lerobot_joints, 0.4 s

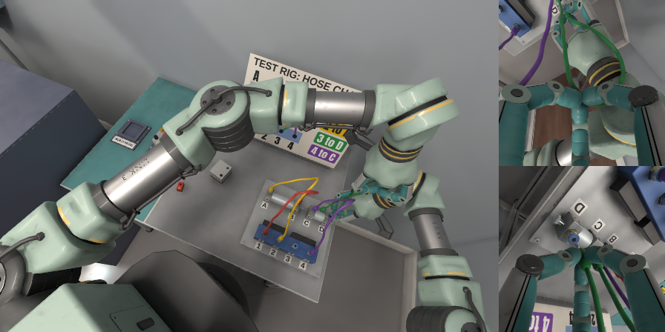R joints 85 22 -90 57 -107 105 58, 590 -128 108, -21 27 -94, -51 79 34, 8, tips 0 -10 146, 10 6 146, -12 7 146. L joints 104 -4 -83 55 -110 101 48, 581 -135 317, 11 -32 -94, 95 32 0, 1, tips 0 8 134, 8 -4 129, -6 -6 134. Torso joints 383. Base. Camera 223 -6 765, 41 25 -88, 65 -76 9
{"right_j1.pos": 85.1, "right_j2.pos": 21.9, "right_j3.pos": -89.8, "right_j4.pos": 56.9, "right_j5.pos": -106.7, "right_j6.pos": 105.4, "right_j7.pos": 57.9, "right_grip.pos": 6, "right_thumb_x.pos": 0.0, "right_thumb_y.pos": -9.9, "right_thumb_z.pos": 145.9, "right_index_x.pos": 10.4, "right_index_y.pos": 6.3, "right_index_z.pos": 146.3, "right_middle_x.pos": -12.2, "right_middle_y.pos": 6.9, "right_middle_z.pos": 146.3, "left_j1.pos": 104.0, "left_j2.pos": -3.7, "left_j3.pos": -82.5, "left_j4.pos": 55.4, "left_j5.pos": -109.8, "left_j6.pos": 100.6, "left_j7.pos": 48.4, "left_grip.pos": 1, "left_thumb_x.pos": 0.0, "left_thumb_y.pos": 7.9, "left_thumb_z.pos": 134.2, "left_index_x.pos": 8.0, "left_index_y.pos": -4.3, "left_index_z.pos": 129.3, "left_middle_x.pos": -6.1, "left_middle_y.pos": -5.9, "left_middle_z.pos": 134.0, "t1.pos": 382.6, "forward.pos": 0.0, "left.pos": 0.0, "turn_left.pos": 0.0}

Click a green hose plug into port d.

{"right_j1.pos": 85.5, "right_j2.pos": 22.9, "right_j3.pos": -91.3, "right_j4.pos": 61.7, "right_j5.pos": -108.4, "right_j6.pos": 102.1, "right_j7.pos": 63.0, "right_grip.pos": 0, "right_thumb_x.pos": 0.0, "right_thumb_y.pos": 1.6, "right_thumb_z.pos": 139.7, "right_index_x.pos": -6.5, "right_index_y.pos": -1.6, "right_index_z.pos": 136.3, "right_middle_x.pos": 5.7, "right_middle_y.pos": -1.2, "right_middle_z.pos": 136.3, "left_j1.pos": 104.1, "left_j2.pos": -3.8, "left_j3.pos": -82.5, "left_j4.pos": 55.1, "left_j5.pos": -109.7, "left_j6.pos": 100.8, "left_j7.pos": 48.2, "left_grip.pos": 0, "left_thumb_x.pos": 0.0, "left_thumb_y.pos": -0.1, "left_thumb_z.pos": 128.2, "left_index_x.pos": 6.1, "left_index_y.pos": -3.3, "left_index_z.pos": 128.0, "left_middle_x.pos": 3.3, "left_middle_y.pos": 1.8, "left_middle_z.pos": 126.6, "t1.pos": 380.8, "forward.pos": 0.0, "left.pos": 0.0, "turn_left.pos": 0.0}
